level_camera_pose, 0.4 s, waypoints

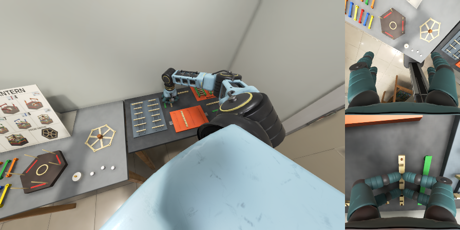R -15 632 526, 0 100 0, -98 0 -21, 1, tips 19 -9 108, 19 8 108, -19 7 108, -19 -10 109. L -520 250 77, 0 100 0, 69 0 73, 112, tips 19 66 131, 19 -66 131, -19 -66 131, -19 66 131. Base. Head -47 57. Camera 1430, 0 84 55, 100 0 0
R496658382500600500402500479001t500500500i500500500m500500500r500500500 L370563269500600500569500573112t500500500i500500500m500500500r500500500 B500500500 E500500

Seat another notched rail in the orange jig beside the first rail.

R496655382500600500403500478000t500503499i500496498m500496497r500504497
